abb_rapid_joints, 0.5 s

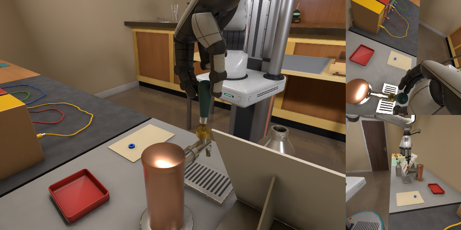R joints -38 33 65 -52 116 96, 583 347 267, 5 31 -95, -10 -94 -32, 44, tips 22 34 177, 34 99 178, 9 99 178, -14 57 93, -30 55 84. Torso joints 530. Base. Camera 888 642 415, -54 -71 -45, -79 61 -2
MoveAbsJ [-38.1,32.9,65.1,-52.4,115.8,96.3], vmax, fine, tool0;
g_MoveTo 43.6;
Set_thumb [21.6,33.9,176.6];
Set_index [33.7,98.5,177.8];
Set_middle [9.2,99.0,177.9];
Set_ring [-14.3,57.1,93.4];
Set_little [-30.4,55.3,84.3];
Set_torso [530.0];
Set_base [0.0,0.0,0.0];

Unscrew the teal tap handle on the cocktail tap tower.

MoveAbsJ [-34.7,41.3,52.1,-44.5,132.8,144.3], vmax, fine, tool0;
g_MoveTo 43.8;
Set_thumb [21.6,33.3,176.6];
Set_index [33.7,98.4,177.8];
Set_ring [-14.4,57.3,93.7];
Set_little [-30.2,55.5,83.6];
Set_base [-0.1,-0.1,0.0];
